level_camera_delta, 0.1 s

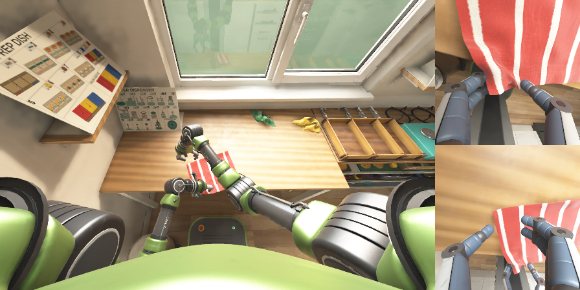R -165 768 387, 7 100 2, 96 -7 29, 45, tips 0 -32 145, 12 31 147, -12 30 147. L -75 835 207, 18 98 4, 95 -19 25, 41, tips 0 30 145, 12 -28 147, -12 -28 147. Base. Head 0 58. Camera 1640, 0 85 53, 100 0 0

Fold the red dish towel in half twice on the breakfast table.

R500500500500500500499t500500500i500500501m500500500 L495500499500500502492t500496500i500505500m500505500 B500500500
